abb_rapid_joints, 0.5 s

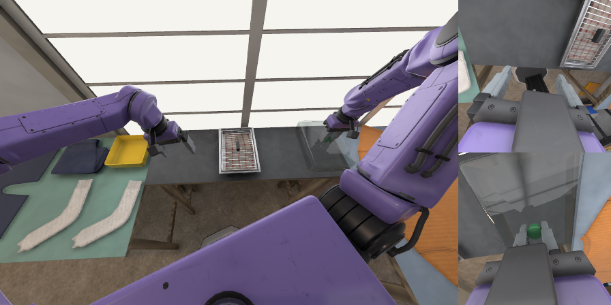R joints 158 29 -48 108 9 -43 -19, 318 -581 86, 0 0 -100, -38 -93 0, 29. L joints 116 25 67 99 98 80 -161, 460 16 157, -8 -19 -98, -37 -90 21, 94. Torso joints 709. Camera 114 -29 611, 49 -22 -84, -40 -92 0
T_ROB_R: MoveAbsJ [158.3,28.5,-47.6,107.8,8.9,-42.9,-18.7], vmax, fine, tool0;
T_ROB_R: g_MoveTo 28.9;
T_ROB_L: MoveAbsJ [115.6,25.3,66.9,99.5,98.1,79.9,-161.3], vmax, fine, tool0;
T_ROB_L: g_MoveTo 93.7;
Set_torso [709.2];

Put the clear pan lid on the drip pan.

T_ROB_R: MoveAbsJ [160.9,24.6,-48.1,108.8,10.3,-46.8,-16.8], vmax, fine, tool0;
T_ROB_R: g_MoveTo 18.9;
T_ROB_L: MoveAbsJ [115.6,25.4,66.9,99.6,98.1,79.8,-161.3], vmax, fine, tool0;
